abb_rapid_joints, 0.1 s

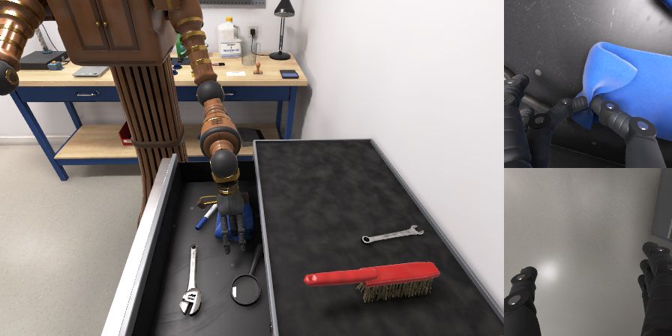R joints 54 0 62 0 -115 -90, 700 -237 315, 0 0 -100, 0 100 0, 126, tips 0 -75 145, 23 74 147, 0 74 147, -23 74 147. L joints 24 16 61 10 -74 -6, 624 416 42, 21 11 -97, -98 0 -21, 1, tips 0 12 143, 23 -78 145, 0 -7 143, -23 -78 145. Torso joints 906. Camera 1132 426 708, -77 6 -63, 6 100 2
T_ROB_R: MoveAbsJ [53.5,0.0,61.6,0.0,-115.2,-90.0], vmax, fine, tool0;
T_ROB_R: g_MoveTo 126.1;
T_ROB_R: Set_thumb [0.0,-75.3,145.1];
T_ROB_R: Set_index [23.0,73.6,146.7];
T_ROB_R: Set_middle [0.0,73.6,146.7];
T_ROB_R: Set_ring [-23.0,73.6,146.7];
T_ROB_L: MoveAbsJ [24.2,16.3,61.4,10.1,-73.8,-6.1], vmax, fine, tool0;
T_ROB_L: g_MoveTo 1.0;
T_ROB_L: Set_thumb [0.0,11.9,143.1];
T_ROB_L: Set_index [23.0,-77.8,144.7];
T_ROB_L: Set_middle [0.0,-6.8,143.4];
T_ROB_L: Set_ring [-23.0,-77.9,145.0];
Set_torso [906.0];

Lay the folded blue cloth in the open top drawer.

T_ROB_L: MoveAbsJ [25.1,16.1,60.0,9.9,-73.2,-6.3], vmax, fine, tool0;
T_ROB_L: g_MoveTo 0.0;
T_ROB_L: Set_thumb [0.0,-1.1,137.1];
T_ROB_L: Set_index [23.0,-83.8,141.7];
T_ROB_L: Set_middle [0.0,10.7,133.9];
T_ROB_L: Set_ring [-23.0,-84.9,141.5];
